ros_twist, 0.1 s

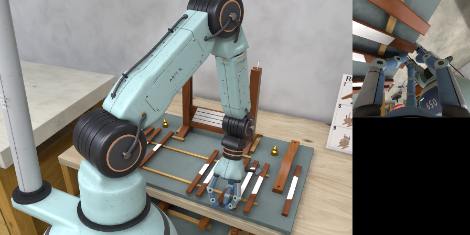R 265 -166 44, -37 1 -93, -93 1 37, 24, tips 0 -20 146, 17 10 146, -18 10 146. Base. Camera -459 -393 787, 77 40 -50, 45 -89 -3

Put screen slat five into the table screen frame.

twist: {linear: {x: -0.001, y: 0.053, z: -0.003}, angular: {x: 0.00, y: 0.00, z: 0.00}}
gripper: {position: 0.024}
thumb: {thumb_x: 0.000, thumb_y: 0.000, thumb_z: 0.000}
index: {index_x: 0.000, index_y: 0.000, index_z: 0.000}
middle: {middle_x: 0.000, middle_y: 0.000, middle_z: 0.000}
cmd_vel: {linear: {x: 0.000, y: 0.000}, angular: {z: 0.00}}
